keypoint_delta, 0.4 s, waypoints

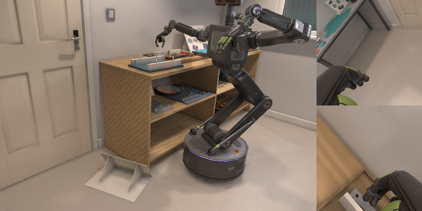R 28 326 2329, -1 100 -1, -89 0 45, 34, tips 15 22 124, 23 71 125, 6 71 126, -10 40 66, -22 39 59. L 366 196 1280, 0 100 0, 96 0 29, 96, tips 15 12 123, 21 -106 124, 4 -106 125, -13 -107 122, -28 -104 102. Base. Camera 1254, 1 37 93, 100 -3 0

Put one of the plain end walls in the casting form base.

R512509547492501491509500514t500499500i500501500m499500500r500500500l500500499 L500500500 B500500500
